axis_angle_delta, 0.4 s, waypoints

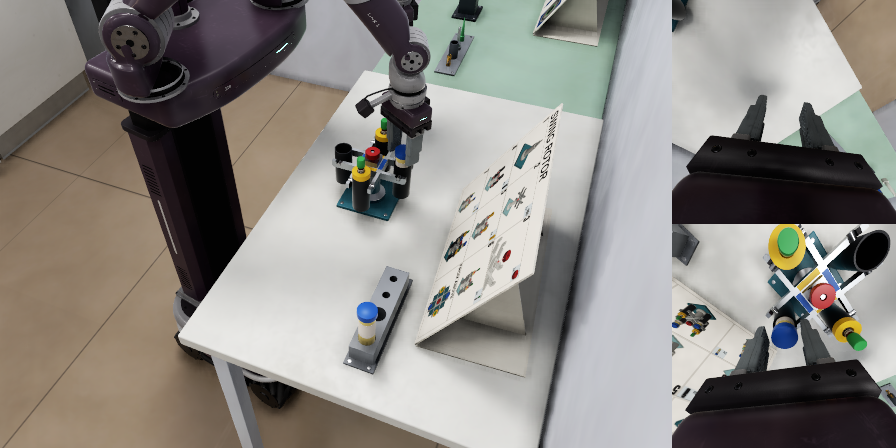R 445 62 149, 0 0 -100, -92 38 0, 45. L 271 331 183, 0 0 -100, -73 68 0, 47. Base. Camera 858 -773 920, -39 56 -73, 84 55 -3

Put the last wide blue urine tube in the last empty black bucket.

right position: 0.0 0.0 1.4; rotation: 0.95 0.30 0.04 0.1
left position: 0.0 0.0 0.0
base: 0.0 0.0 0.0
